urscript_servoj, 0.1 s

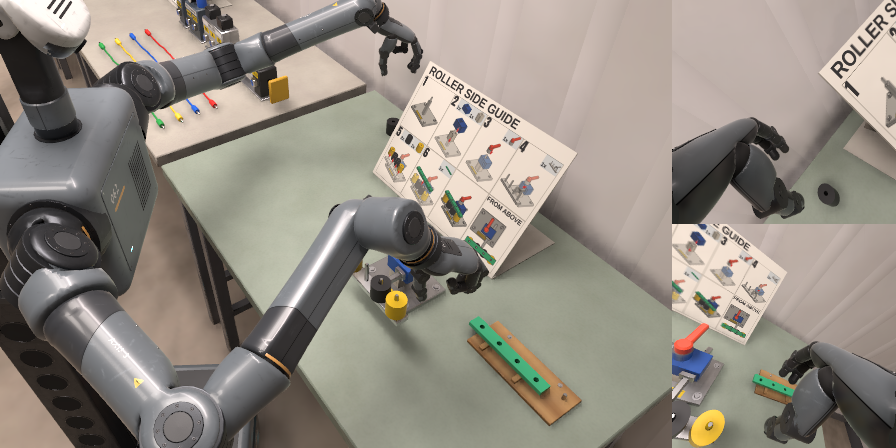R joints 54 59 -42 110 56 -74 41, 637 -151 192, 3 2 -100, 96 28 3, 58, tips 16 9 123, 27 84 125, 6 84 125, -13 41 67. L joints 37 64 -7 75 54 -77 14, 647 559 193, 0 0 -100, -97 -26 0, 58, tips 17 -10 124, 27 -84 125, 6 -84 125, -13 -40 67. Torso joints 606. Base. Camera 444 -721 892, 2 72 -70, 100 -4 0
servoj([0.9454, 1.0269, -0.7373, 1.9280, 0.9847, -1.2889, 0.7192]) # right
rq_move(101) # right
set_thumb([0.016, 0.009, 0.123]) # right
set_index([0.027, 0.084, 0.125]) # right
set_middle([0.006, 0.084, 0.125]) # right
set_ring([-0.013, 0.041, 0.067]) # right
servoj([0.6427, 1.1193, -0.1184, 1.3143, 0.9376, -1.3395, 0.2520]) # left
rq_move(101) # left
set_thumb([0.017, -0.010, 0.124]) # left
set_index([0.027, -0.084, 0.125]) # left
set_middle([0.006, -0.084, 0.125]) # left
set_ring([-0.013, -0.040, 0.067]) # left
set_torso([0.606])
set_base([0.000, 0.000, 0.0000])

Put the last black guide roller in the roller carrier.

servoj([0.9458, 1.0271, -0.7371, 1.9296, 0.9843, -1.2899, 0.7203]) # right
set_index([0.027, 0.083, 0.125]) # right
set_middle([0.006, 0.083, 0.125]) # right
set_ring([-0.013, 0.041, 0.066]) # right
servoj([0.6187, 1.1136, -0.1139, 1.3237, 0.9329, -1.3239, 0.2557]) # left
rq_move(100) # left
set_thumb([0.017, -0.009, 0.124]) # left
set_ring([-0.013, -0.040, 0.066]) # left
set_base([0.000, 0.000, -0.0002])
